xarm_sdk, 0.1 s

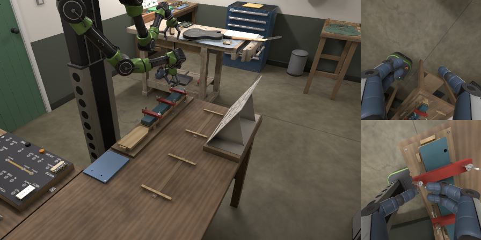R 334 255 985, 1 1 -100, 97 -25 1, 19, tips 0 -19 129, 12 17 130, -12 18 130. L 79 700 1147, 0 0 -100, 87 50 0, 71, tips 0 45 145, 12 -43 146, -12 -44 146. Base. Camera 1129 -1088 1787, -39 72 -57, 88 48 2
right.set_servo_cartesian([333.8, 255.1, 985.4, 179.7, -0.7, 75.6])
right.set_gripper_position(128)
right.move_thumb(0.0, -18.6, 129.2)
right.move_index(11.5, 17.3, 130.2)
right.move_middle(-11.5, 17.5, 130.4)
left.set_servo_cartesian([78.8, 700.4, 1147.3, -179.9, -0.2, 119.9])
left.set_gripper_position(482)
left.move_thumb(0.0, 45.1, 145.4)
left.move_index(11.5, -43.1, 146.2)
left.move_middle(-11.5, -43.8, 146.3)
base.move(0.0, 0.0, 0.0)

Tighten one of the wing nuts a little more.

right.set_servo_cartesian([333.4, 256.2, 982.6, 179.7, -0.6, 77.1])
right.set_gripper_position(127)
right.move_thumb(0.0, -19.0, 128.8)
right.move_index(11.5, 17.6, 130.3)
right.move_middle(-11.5, 17.8, 130.5)
left.set_servo_cartesian([78.8, 700.6, 1147.3, -179.9, -0.2, 119.9])
left.move_thumb(0.0, 45.6, 144.9)
left.move_index(11.5, -43.5, 146.2)
left.move_middle(-11.5, -43.4, 146.2)
base.move(-0.1, -0.2, 0.0)
